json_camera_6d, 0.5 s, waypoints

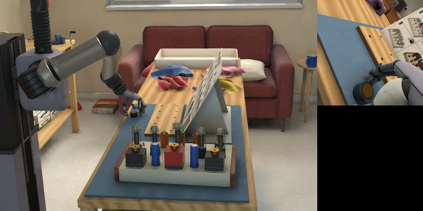R -106 32 2117, 3 95 32, 97 -10 21, 46, tips 12 10 104, 20 68 105, 5 69 105, -8 34 56. Base. Camera 718, -3 -95 -31
{"arm": {"position": [-0.106, 0.032, 2.117], "rotation": [-0.228, -0.302, 0.925, 0.973, -0.098, 0.208], "gripper": 0.046, "thumb": [0.012, 0.010, 0.104], "index": [0.020, 0.068, 0.105], "middle": [0.005, 0.069, 0.105], "ring": [-0.008, 0.034, 0.056]}, "base": [0.000, 0.000, 0.000]}

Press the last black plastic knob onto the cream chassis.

{"arm": {"position": [-0.106, 0.032, 2.117], "rotation": [-0.220, -0.302, 0.927, 0.975, -0.095, 0.201], "gripper": 0.026, "thumb": [0.012, 0.019, 0.104], "index": [0.020, 0.057, 0.105], "middle": [0.005, 0.057, 0.105], "ring": [-0.008, 0.034, 0.055]}, "base": [0.000, 0.000, 0.000]}
